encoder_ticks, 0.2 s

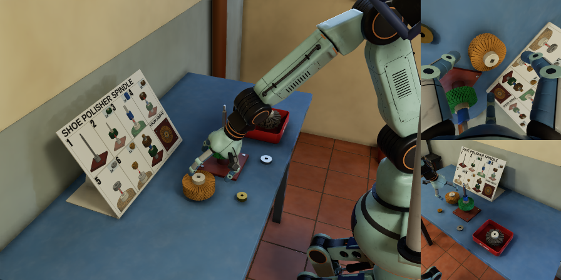R joints -32 9 115 -39 25 53, 457 231 114, 47 7 -88, 87 15 47, 117, tips 0 -67 147, 57 33 147, -58 33 146. Torso joints 155. Camera 56 994 815, 37 -73 -58, -89 -46 0
1687,2147,3352,1600,2334,2650,117,0,-67,147,57,33,147,-58,33,146,155

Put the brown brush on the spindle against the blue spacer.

1689,2148,3356,1592,2322,2657,117,0,-67,147,58,33,147,-58,33,147,155
